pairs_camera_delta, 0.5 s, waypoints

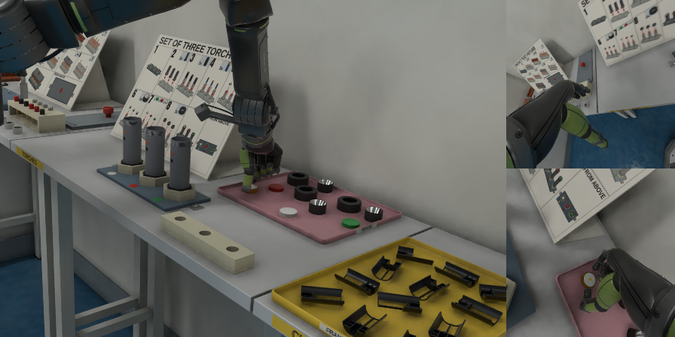R -5 41 1217, -8 95 30, 23 -28 93, 26, tips 16 18 107, 16 76 108, 6 44 74, -10 40 66, -22 39 60. L -565 -212 1316, -6 95 30, -46 24 -85, 96, tips 15 12 123, 21 -106 124, 4 -106 125, -13 -107 122, -28 -104 102. Base. Camera 422, 7 -95 -31

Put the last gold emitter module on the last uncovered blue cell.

R: position x=+0 y=+7 z=+3 rotation rx=+0.4 ry=-0.4 rz=-0.4 grip=-10 thumb thumb_x=+1 thumb_y=+5 thumb_z=+0 index index_x=+2 index_y=-10 index_z=+0 middle middle_x=+0 middle_y=+0 middle_z=+0 ring ring_x=+0 ring_y=+0 ring_z=+0 little little_x=+0 little_y=+0 little_z=+0 | L: position x=-1 y=+0 z=+0 rotation rx=+0.0 ry=-0.2 rz=+0.5 | base forward=+0 left=+0 turn_left=+0.0
